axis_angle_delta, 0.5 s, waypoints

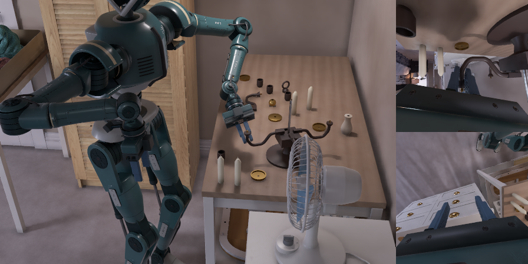R 317 -376 1071, 8 2 -100, -29 96 -1, 60. L 429 105 925, 65 -56 -52, 74 62 25, 13. Base. Camera 1048 -1286 1940, -43 72 -54, 87 49 -3

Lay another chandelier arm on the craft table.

right position: 0.0 0.0 0.0
left position: -0.1 0.0 2.6; rotation: 0.27 -0.89 -0.37 0.5; gripper: 0.9
base: 0.0 0.0 0.0
